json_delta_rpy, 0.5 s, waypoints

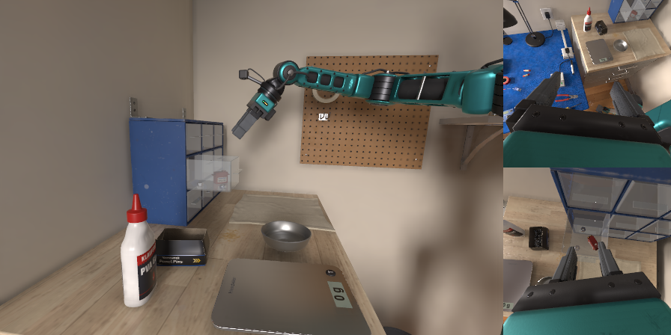R 326 -747 269, 48 -40 -78, -49 -86 14, 41. L 366 7 426, 30 -68 -67, -93 -37 -4, 94. Camera 708 -178 282, -60 -78 -17, -80 60 3

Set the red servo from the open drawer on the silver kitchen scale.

{"right": {"position": {"x": 16.5, "y": -32.2, "z": -38.5}, "rotation": {"roll": 7.2, "pitch": 21.0, "yaw": 20.7}, "grip": 0.39}, "left": {"position": {"x": 0.2, "y": -0.1, "z": 0.1}}}
